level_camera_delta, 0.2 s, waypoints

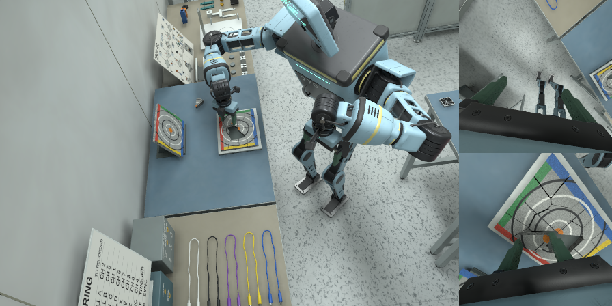R -193 1240 1085, 0 100 0, 86 0 -51, 54. L 159 985 685, 0 100 0, -65 0 76, 110. Base. Camera 2158, -12 80 58, 99 15 0

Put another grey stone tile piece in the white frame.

R503500497500501500491
